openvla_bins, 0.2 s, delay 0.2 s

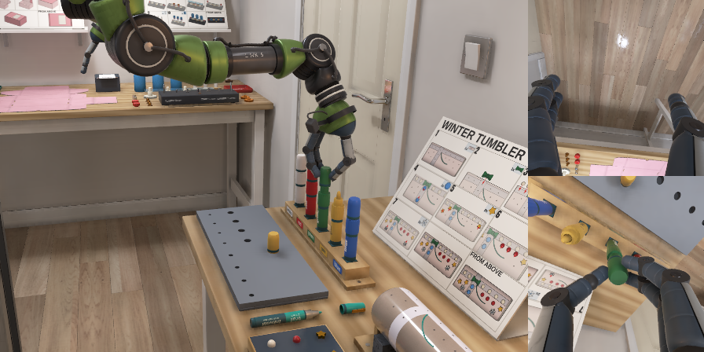R 130 -9 1146, -9 92 39, -79 -31 53, 14, tips 0 -16 144, 12 15 146, -12 15 146. L -524 -359 1842, -2 94 33, -93 10 -35, 126, tips 0 75 145, 12 -74 147, -12 -74 147. Base. Camera 519, 2 -94 -33

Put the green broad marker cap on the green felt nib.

127 130 128 128 128 128 0 128 128 128 128 128 128 128 128 128 128 128 128 128 128 128 255 128 128 128 128 128 128 128 128 128 128 128 128
